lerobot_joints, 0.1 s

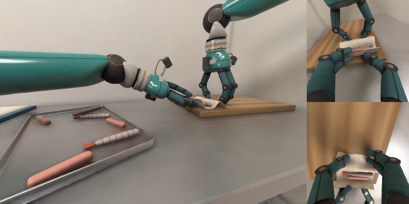R joints 136 86 -114 105 104 -77 -144, 496 -344 888, -2 -10 -100, -100 -7 2, 38, tips 0 -28 145, 12 27 146, -12 27 147. L joints 94 25 -63 80 107 -33 34, 501 -248 889, -4 -93 -38, -96 14 -24, 28, tips 0 23 146, 12 -22 147, -12 -22 147. Torso joints 382. Base. Head -18 12. Camera 183 -28 959, 93 -30 -21, -31 -95 0
{"right_j1.pos": 135.5, "right_j2.pos": 86.0, "right_j3.pos": -113.9, "right_j4.pos": 105.0, "right_j5.pos": 103.9, "right_j6.pos": -77.4, "right_j7.pos": -144.0, "right_grip.pos": 30, "right_thumb_x.pos": 0.0, "right_thumb_y.pos": -28.4, "right_thumb_z.pos": 145.4, "right_index_x.pos": 11.5, "right_index_y.pos": 26.8, "right_index_z.pos": 146.4, "right_middle_x.pos": -11.5, "right_middle_y.pos": 27.0, "right_middle_z.pos": 146.6, "left_j1.pos": 94.0, "left_j2.pos": 24.9, "left_j3.pos": -62.9, "left_j4.pos": 80.2, "left_j5.pos": 106.7, "left_j6.pos": -33.0, "left_j7.pos": 33.6, "left_grip.pos": 22, "left_thumb_x.pos": 0.0, "left_thumb_y.pos": 23.0, "left_thumb_z.pos": 145.6, "left_index_x.pos": 11.5, "left_index_y.pos": -21.7, "left_index_z.pos": 146.8, "left_middle_x.pos": -11.5, "left_middle_y.pos": -21.7, "left_middle_z.pos": 146.6, "t1.pos": 381.9, "forward.pos": 0.0, "left.pos": 0.0, "turn_left.pos": 0.0, "pan.pos": -17.9, "tilt.pos": 12.0}

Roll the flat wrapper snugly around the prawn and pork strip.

{"right_j1.pos": 135.3, "right_j2.pos": 85.9, "right_j3.pos": -114.1, "right_j4.pos": 105.2, "right_j5.pos": 103.5, "right_j6.pos": -76.9, "right_j7.pos": -143.6, "right_grip.pos": 31, "right_thumb_x.pos": 0.0, "right_thumb_y.pos": -28.6, "right_thumb_z.pos": 145.4, "right_index_x.pos": 11.5, "right_index_y.pos": 26.9, "right_index_z.pos": 146.3, "right_middle_x.pos": -11.5, "right_middle_y.pos": 28.7, "right_middle_z.pos": 147.6, "left_j1.pos": 94.8, "left_j2.pos": 24.3, "left_j3.pos": -63.0, "left_j4.pos": 79.7, "left_j5.pos": 106.4, "left_j6.pos": -32.9, "left_j7.pos": 34.5, "left_grip.pos": 22, "left_thumb_x.pos": 0.0, "left_thumb_y.pos": 24.2, "left_thumb_z.pos": 146.2, "left_index_x.pos": 11.5, "left_index_y.pos": -21.8, "left_index_z.pos": 146.9, "left_middle_x.pos": -11.5, "left_middle_y.pos": -22.0, "left_middle_z.pos": 147.0, "t1.pos": 381.8, "forward.pos": 0.1, "left.pos": -0.1, "turn_left.pos": 0.0, "pan.pos": -17.9, "tilt.pos": 12.0}
